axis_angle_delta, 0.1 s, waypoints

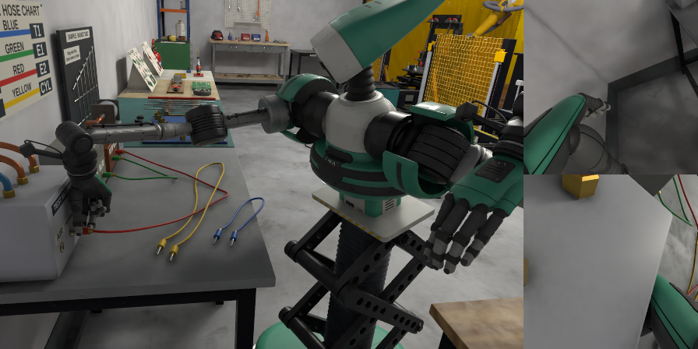R 687 -207 55, 20 35 -92, -45 -80 -40, 21, tips 15 29 125, 23 65 125, 6 65 125, -10 40 64, -22 40 58. L 261 402 232, 0 0 -100, -100 0 0, 96, tips 15 12 123, 21 -106 124, 4 -106 125, -13 -107 122, -28 -104 102. Base. Camera 766 650 520, -51 -78 -38, -85 53 5

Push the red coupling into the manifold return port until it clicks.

right position: 0.0 0.0 0.2; gripper: 2.2; thumb: 0.0 -0.1 0.0; index: 0.0 0.1 0.0; middle: 0.1 0.0 0.0; ring: 0.0 0.0 0.1; little: 0.0 0.0 0.0
left position: 0.0 0.1 0.0
base: 0.0 0.0 0.0
